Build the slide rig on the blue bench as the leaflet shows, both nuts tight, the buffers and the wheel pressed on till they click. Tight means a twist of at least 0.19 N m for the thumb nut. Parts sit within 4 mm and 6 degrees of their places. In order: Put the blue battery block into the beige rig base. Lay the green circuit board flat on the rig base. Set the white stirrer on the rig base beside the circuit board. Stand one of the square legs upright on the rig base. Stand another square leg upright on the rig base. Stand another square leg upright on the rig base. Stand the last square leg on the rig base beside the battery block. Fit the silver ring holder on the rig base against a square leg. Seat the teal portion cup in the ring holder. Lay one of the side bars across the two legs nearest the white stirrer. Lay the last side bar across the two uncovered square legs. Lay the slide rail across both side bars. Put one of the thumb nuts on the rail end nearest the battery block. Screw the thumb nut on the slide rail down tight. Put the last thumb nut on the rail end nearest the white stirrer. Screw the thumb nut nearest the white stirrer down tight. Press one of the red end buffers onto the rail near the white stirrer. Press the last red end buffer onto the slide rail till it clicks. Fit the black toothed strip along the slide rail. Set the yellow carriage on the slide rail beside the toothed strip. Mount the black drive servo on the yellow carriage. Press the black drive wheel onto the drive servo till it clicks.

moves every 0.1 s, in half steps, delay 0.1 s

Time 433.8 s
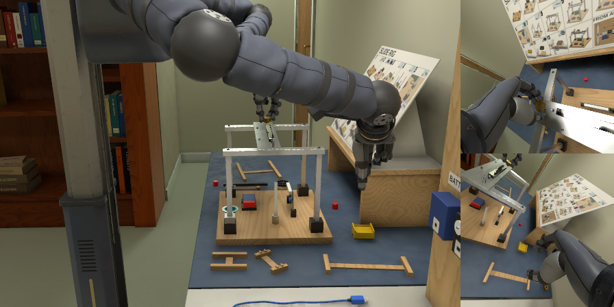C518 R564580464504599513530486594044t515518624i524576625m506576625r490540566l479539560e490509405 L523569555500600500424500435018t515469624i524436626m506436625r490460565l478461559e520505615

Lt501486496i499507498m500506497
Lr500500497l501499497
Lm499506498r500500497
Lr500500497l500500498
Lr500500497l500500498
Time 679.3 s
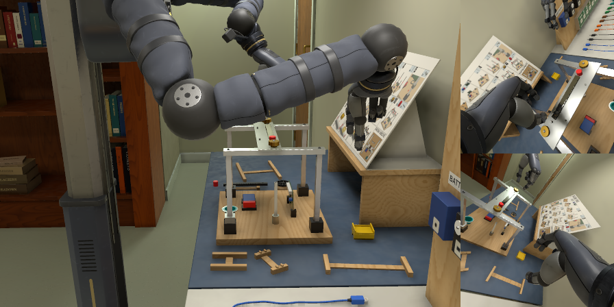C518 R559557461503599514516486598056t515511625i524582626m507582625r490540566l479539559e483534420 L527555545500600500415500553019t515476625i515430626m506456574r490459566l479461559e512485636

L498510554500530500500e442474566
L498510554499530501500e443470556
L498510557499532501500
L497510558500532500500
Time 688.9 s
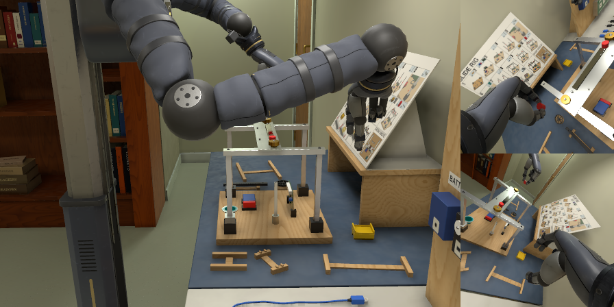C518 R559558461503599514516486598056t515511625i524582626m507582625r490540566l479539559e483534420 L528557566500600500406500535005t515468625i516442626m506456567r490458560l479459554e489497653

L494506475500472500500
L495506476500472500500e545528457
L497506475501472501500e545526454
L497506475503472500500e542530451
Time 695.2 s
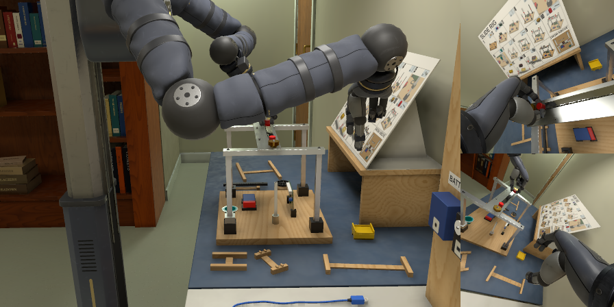C518 R559558461503599514516486598056t515511625i524582626m507582625r490540566l479539559e483534420 L523570548505600500404505473005t516468625i516442626m506456568r490459561l478460555e508521621

L499496499r500500501l501500501e507494498
hold
L500496500
Lm500500501
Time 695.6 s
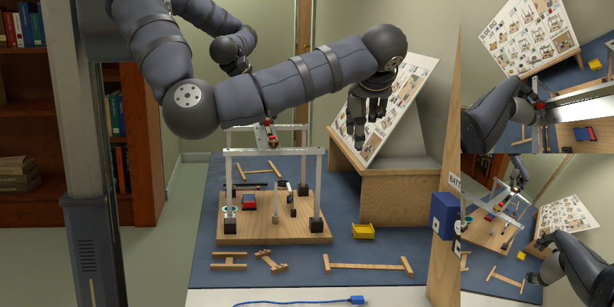C518 R559558461503599514516486598056t515511625i524582626m507582625r490540566l479539559e483534420 L523569548505600500404505473005t516468625i516441626m506456569r490459562l479460556e509520621

L500496500
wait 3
Lt500498499i500503499
Lt501500500i500500501
Lt500501500i500498500
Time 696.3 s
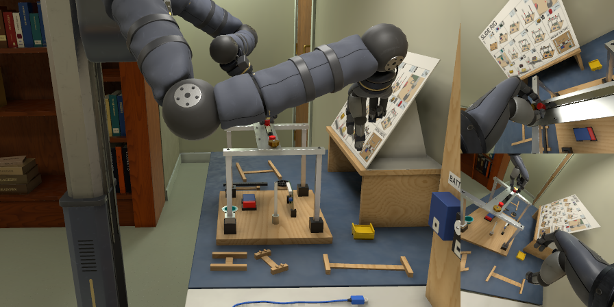C518 R559558461503599514516486598056t515511625i524582626m507582625r490540566l479539559e483534420 L523569548505600500404505473006t516469625i516441626m506456570r490459562l479460556e509520621

Lt500503500i500497499
Lt500503500i500497499
hold
Lt500498500i500498500m500500502r500500502l500500501
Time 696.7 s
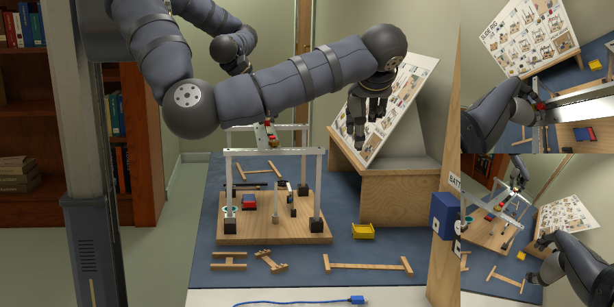C518 R559558461503599514516486598056t515511625i524582626m507582625r490540566l479539559e483534420 L523569548505600500404505473010t516472625i516438626m506456570r490459562l479460556e509520621

Ll500500502
Lt499505499i499492499m500500502r500501503
Lm500500502r500500502l500500502
Li499495500r500500502
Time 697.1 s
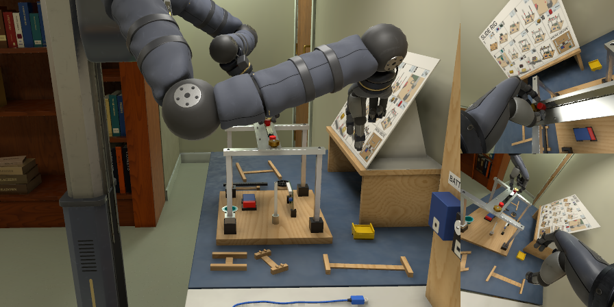C518 R559558461503599514516486598056t515511625i524582626m507582625r490540566l479539559e483534420 L523569548505600500404505473016t515475624i515431625m507456573r490459565l479460558e509520621

Lt500502500r500500501
Lr500501501l500501501
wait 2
L499490501m500500501
L499480501500502500500
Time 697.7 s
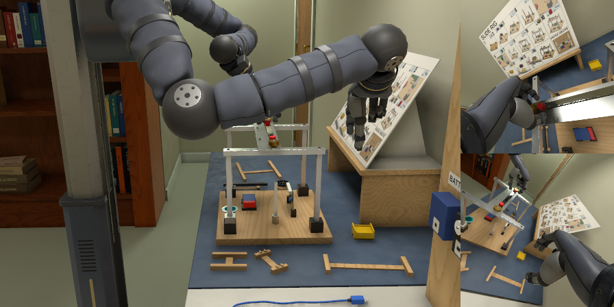C518 R559558461503599514516486598056t515511625i524582626m507582625r490540566l479539559e483534420 L523569548505600500404505473019t515477624i515430626m507456574r490460566l479461560e509520621

L501472501500504500500
L504470501501508501500t500503500i500497500
L507472504500518503500
L511478505500526506500t500503500
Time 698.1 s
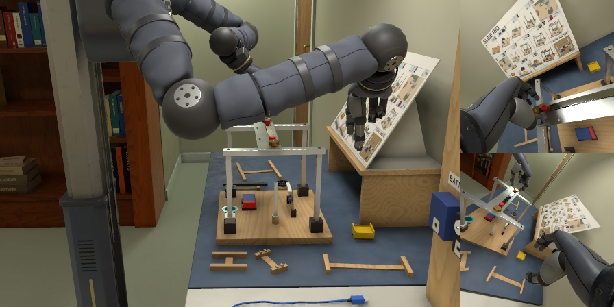C518 R559558461503599514516486598056t515511625i524582626m507582625r490540566l479539559e483534420 L523563549505600501403505476020t515477624i515429626m507456574r490460566l479461560e510518622

L511482505500526506500t500502500i500498499
L510484504499522504500t500502500e499466527
L509490503499516504500i500498500
L506494500500510503500
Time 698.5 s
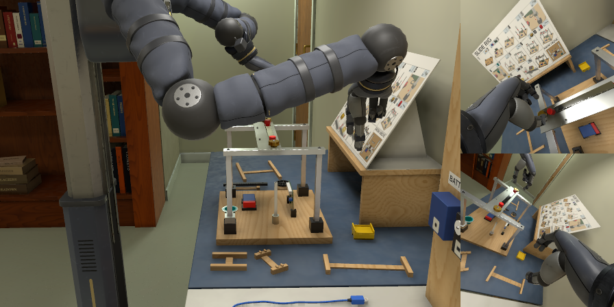C518 R559558461503599514516486598056t515511625i524582626m507582625r490540566l479539559e483534420 L526559550501600500400501495025t515481624i515426625m507456574r490460566l479461560e510509630

L503496500
L500498500500502500500
hold
hold
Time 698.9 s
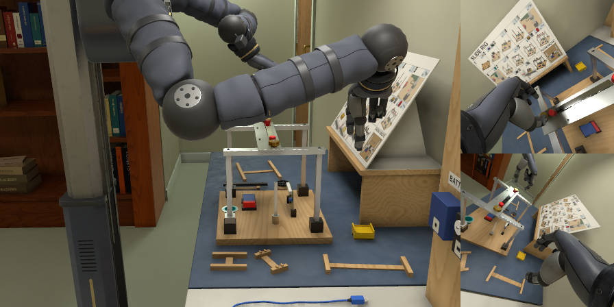C518 R559558461503599514516486598056t515511625i524582626m507582625r490540566l479539559e483534420 L526558550500600500400500499026t515481624i515425625m507456574r490460566l479461560e510509630

hold
Lt500504501i501496501m499501504
Lt500513502i503486502m498495523
Lt500523500i504478500m498478541
Lt501525498i504480498m502446542
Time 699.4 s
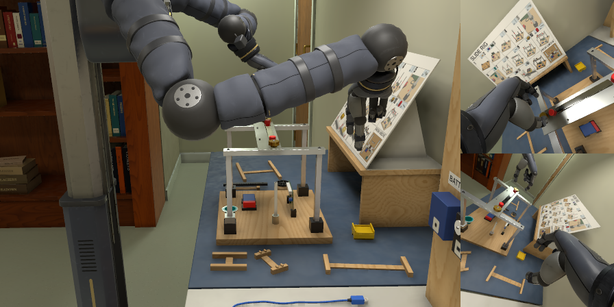C518 R559558461503599514516486598056t515511625i524582626m507582625r490540566l479539559e483534420 L526558550500600500400500499041t514490626i519413627m504456591r490460566l479461560e510509630

Lt501518497i503487497m502444526
Li504492498m500463507
Lm500485499
Lm500495499
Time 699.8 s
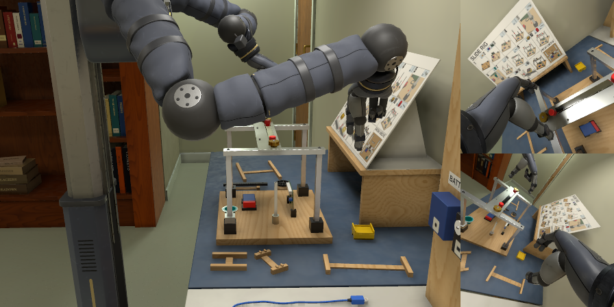C518 R559558461503599514516486598056t515511625i524582626m507582625r490540566l479539559e483534420 L526558550500600500400500499096t515512623i523395624m506397626r490460566l479461560e510509630

hold
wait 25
Lt500497501i500502501m500503500
L500498506500506500500t500498501m500502500
L502498513500514500500t499496501i500506501m500504500
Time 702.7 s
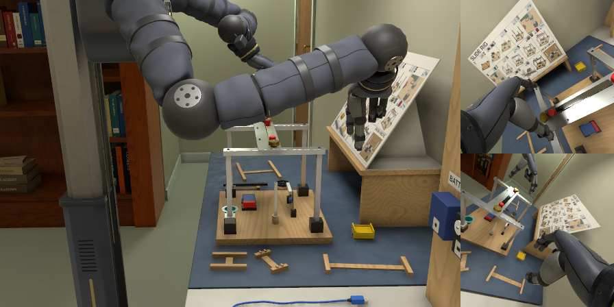C518 R559558461503599514516486598056t515511625i524582626m507582625r490540566l479539559e483534420 L526558550500600500400500501096t515511624i524395625m506396625r490460566l479461560e509508631

L505498521500522500500t500495501m500505500
L505496527500528500500t500496501m500503500r500500499l500499499
L505496530500530500500t500497500i500503500m500503500l500499500
L505498530500530500500t500493500i500505500m500505500
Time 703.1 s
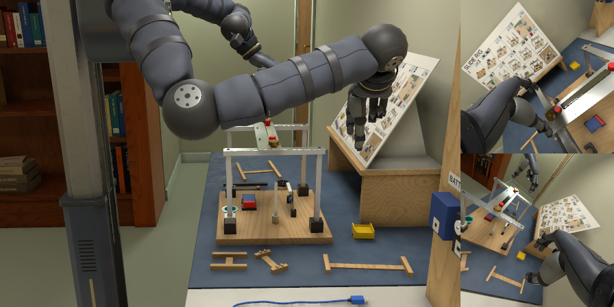C518 R559558461503599514516486598056t515511625i524582626m507582625r490540566l479539559e483534420 L527558555500600500402500520091t515506624i524401625m506400625r490460566l479461559e503502641

L505498530500530500500t500490500i500505500m500505500
L505496530500530500500t500493499i500508500m500509500r500500501l500501500e455462546
L503498528499530501500t500494499i500505500m500510500e457462542
L505498527499532501500t500495499i500508500
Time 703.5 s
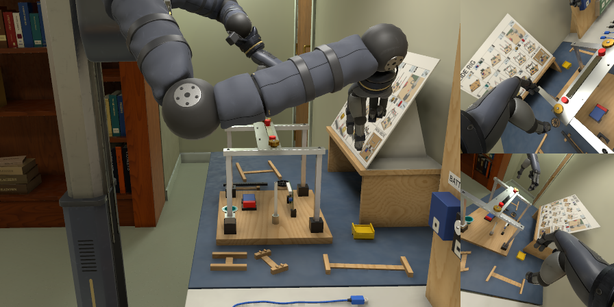C518 R559558461503599514516486598056t515511625i524582626m507582625r490540566l479539559e483534420 L528557562500600501409500542070t515496625i524410625m506411625r490460566l478461560e493495651

L503498528500532500500t500496500i500505500m500505500
L505498530499530499500t500493500i500508500m500508500
L503498528500530500500t500498500i500501500m500501500
L502498530500530500500t500497500i500501500m500501500r500500498l501499499
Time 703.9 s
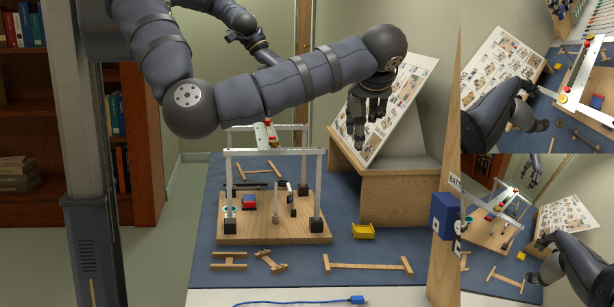C518 R559558461503599514516486598056t515511625i524582626m507582625r490540566l479539559e483534420 L529557567500600500420500560057t515489624i524418625m506418625r490460566l478461559e486490656

L499510527499530501500t500496500i500505500m500505500r500500499l501500500
L492524526499530501500i500505500m500505500
L488532524500530500500t500496500i500505500m500505500r500500501l500500501
L486534523500530500500t500496500i500505500m500505500
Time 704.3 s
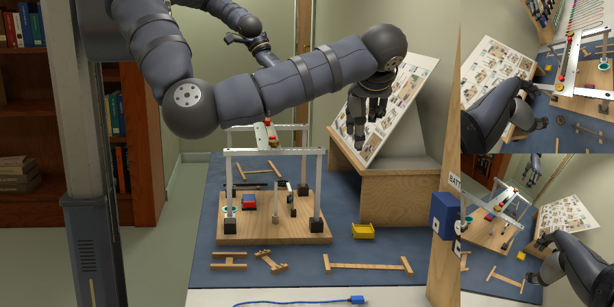C518 R559558461503599514516486598056t515511625i524582626m507582625r490540566l479539559e483534420 L527561573500600500438500578048t515485624i524422625m506422625r490460566l479461559e479487660

L485536524500532500500t500496500i500505500m500505500
L485536524500532500500t500496500i500505500m500505500
L486536526500530500500t500496500
L485538527500530500500t500496500i500503500m500502500e500496500
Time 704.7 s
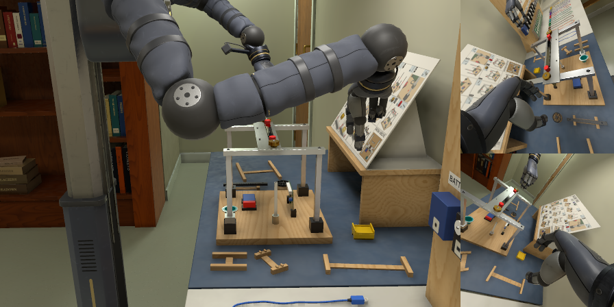C518 R559558461503599514516486598056t515511625i524582626m507582625r490540566l479539559e483534420 L524569579499600500458500591037t515480624i524428625m506428625r490460566l479461560e477486661

L483538526500532500500t500499500e504498499
L485538521500530500500t500498500i500502500m500502500r500500498l500500498e506506497
L482544516500528500500m500501500r500500499l500500499e507514496
L477552509500524500500t500497500i500502500m500501500r500500499l500500499e513518493
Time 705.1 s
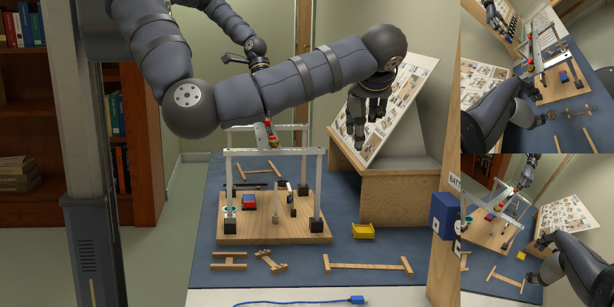C518 R559557461503599514516486598056t515511625i524582626m507582625r490540566l479539559e483534420 L520578583499600500479500598033t515478624i524431625m506430625r490460565l479461559e478487660

L473562502501520499500t500498500i500501500r500500501l500500501e518524490
L473568499501516499500t500497500i500502500m500502500r500500499l500500499e520530488
L472568498500514500500i500501500m500501500r500500501l500500501e520532486
L473568496500514500500t500499500
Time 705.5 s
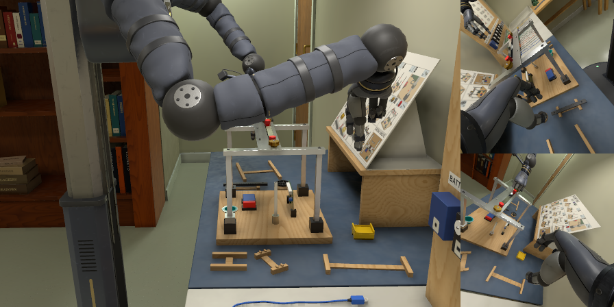C518 R559558461503599514516486598056t515511625i524582626m507582625r490540566l479539559e483534420 L515592584500600500492500600028t516475624i524433625m506432625r490460565l479461559e482493658

L473570496500514500500
L474572495500514500500
L480574495499510499500
L486574495
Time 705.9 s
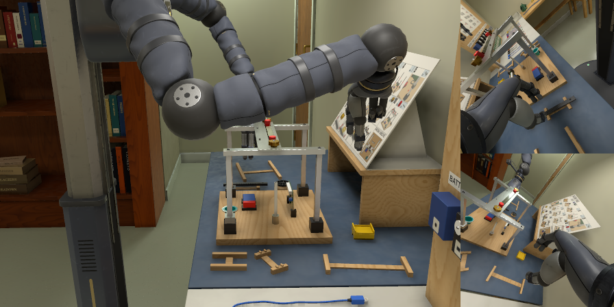C518 R559558461503599514516486598056t515511625i524582626m507582625r490540566l479539559e483534420 L509608582500600500501500600028t516475624i524433625m506432625r490460566l479461560e485503654

L491566494500502500500
L496552496e510536479
L499538496
L499526496
